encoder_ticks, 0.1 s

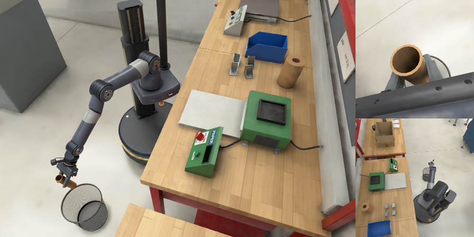R joints 64 88 37 1 12 0, 400 -694 595, 30 -61 -73, -90 -44 -1, 39. Torso joints 382. Camera 1186 -395 1831, -56 30 -77, 46 89 1
2776,3054,2465,2057,2186,2043,39,382

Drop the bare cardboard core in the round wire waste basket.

2776,3047,2470,2058,2188,2042,34,356
